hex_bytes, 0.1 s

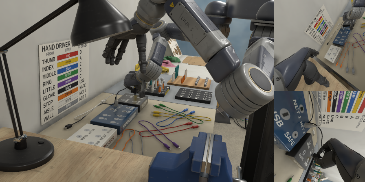R 15 393 1379, 23 61 76, -96 0 29, 3, tips 16 34 124, 16 59 125, 7 45 63, -10 43 56, -22 42 51. L -14 162 818, -5 100 -2, 69 2 -72, 96, tips 15 12 123, 21 -106 124, 4 -106 125, -13 -107 122, -28 -104 102. Base. Camera 500, 2 28 96, 100 -6 0

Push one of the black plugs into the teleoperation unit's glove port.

84780483D800800800FFF800800800800800800800800800800800800800800800800800800800800800000800800800800800800800800800800800800800800800800800800
